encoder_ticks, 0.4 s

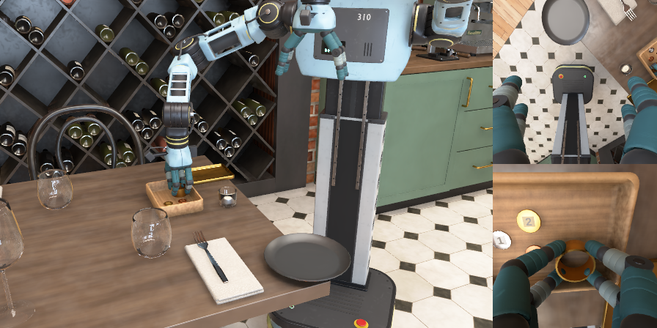R joints 25 67 -50 96 -116 75 -20, 398 -401 27, -6 -6 -100, -71 -70 8, 19, tips 19 -17 130, 19 19 130, -19 19 131, -19 -19 131. L joints 117 8 -98 73 -64 94 -26, 474 -18 401, 0 0 -100, 0 -100 0, 112, tips 19 66 131, 19 -66 131, -19 -66 131, -19 66 131. Torso joints 730. Camera 1446 210 582, -87 -34 -37, -36 93 0
2330,2808,1483,3135,724,2905,1822,19,19,-17,130,19,19,130,-19,19,131,-19,-19,131,3377,2136,934,2879,1324,3118,1757,112,19,66,131,19,-66,131,-19,-66,131,-19,66,131,730

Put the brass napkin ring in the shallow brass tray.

2339,2864,1506,3208,764,2942,1845,5,19,-5,126,19,0,123,-19,0,123,-19,0,123,3377,2136,934,2880,1324,3117,1758,112,19,66,131,19,-66,131,-19,-66,131,-19,66,131,730
